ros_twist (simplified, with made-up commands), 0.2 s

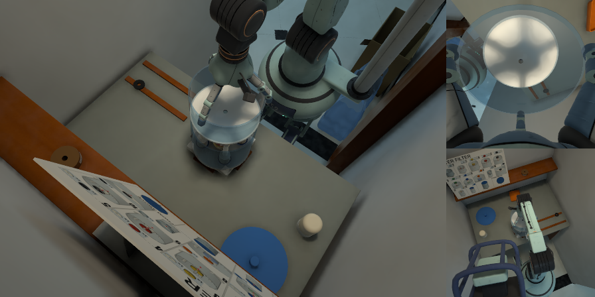R 344 -38 283, 0 0 -100, 52 -86 0, 142, tips 0 -98 135, 87 51 135, -88 51 134. Base. Camera 713 192 916, -36 -22 -91, -62 79 6

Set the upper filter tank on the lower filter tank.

twist: {linear: {x: 0.007, y: 0.003, z: -0.018}, angular: {x: 0.00, y: 0.00, z: 0.00}}
gripper: {position: 0.142}
thumb: {thumb_x: 0.000, thumb_y: -0.009, thumb_z: 0.000}
index: {index_x: -0.008, index_y: 0.005, index_z: 0.001}
middle: {middle_x: 0.005, middle_y: 0.000, middle_z: 0.000}
cmd_vel: {linear: {x: 0.000, y: 0.000}, angular: {z: 0.00}}
